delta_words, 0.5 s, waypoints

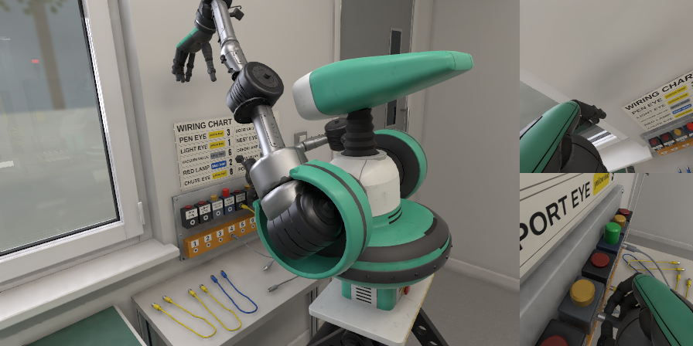R -47 470 1228, -40 88 25, 74 14 66, 1, tips 15 35 106, 18 57 109, 7 45 63, -10 43 56, -22 41 51. L -176 -25 980, -3 100 2, 79 3 -61, 96, tips 15 12 123, 21 -106 124, 4 -106 125, -13 -107 122, -28 -104 102. Base. Camera 666, -1 27 96, 100 5 0

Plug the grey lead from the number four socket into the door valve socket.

R left 3 away 4 tipaway 0 close 1t505519488i505480486m500500500r500500500l500501501 L left 2 down 1 away 2 tipaway 0 B500500500
